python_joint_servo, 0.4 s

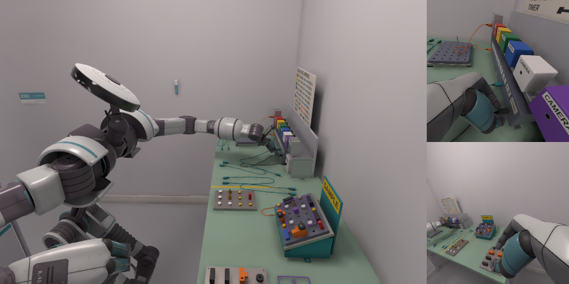R joints 118 118 -68 110 149 -73 -5, 398 -534 407, -6 70 -71, 97 21 13, 13, tips 22 34 153, 23 81 155, 8 54 93. L joints 77 68 -48 89 36 -73 134, 823 658 53, 62 -10 -78, 11 -97 21, 4, tips 21 -40 153, 24 -76 155, 9 -53 89. Torso joints 392. Base. Camera 654 -846 786, -15 91 -40, 99 15 -4
right.servo_j([2.065, 2.051, -1.195, 1.926, 2.593, -1.272, -0.082])
right.gripper.move(0.013)
right.move_thumb(0.022, 0.034, 0.153)
right.move_index(0.023, 0.081, 0.155)
right.move_middle(0.008, 0.054, 0.093)
left.servo_j([1.342, 1.184, -0.845, 1.547, 0.631, -1.280, 2.340])
left.gripper.move(0.004)
left.move_thumb(0.021, -0.040, 0.153)
left.move_index(0.024, -0.076, 0.155)
left.move_middle(0.009, -0.053, 0.089)
torso.move(0.392)
base.move(0.000, 0.000, 0.000)

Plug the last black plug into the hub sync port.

left.servo_j([1.326, 1.199, -0.843, 1.565, 0.633, -1.274, 2.353])
left.gripper.move(0.003)
left.move_thumb(0.021, -0.044, 0.154)
left.move_index(0.024, -0.074, 0.155)
left.move_middle(0.009, -0.054, 0.093)
base.move(0.000, 0.000, 0.001)
